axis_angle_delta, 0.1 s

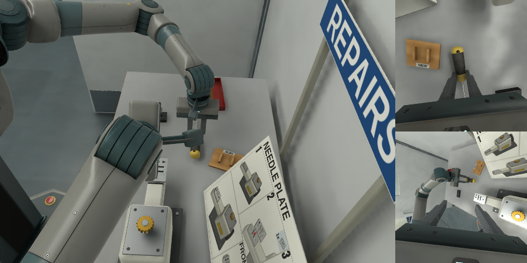R 539 66 355, -17 69 -70, 17 -68 -71, 88. L 562 351 27, 0 0 -100, -97 -23 0, 27. Base. Camera 724 -343 870, -15 64 -75, 96 27 4

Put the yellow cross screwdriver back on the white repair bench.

right position: 0.0 0.0 0.0; rotation: -0.96 -0.28 0.06 0.1
left position: 0.0 0.0 -0.1; gripper: 0.0
base: 0.0 0.0 0.0
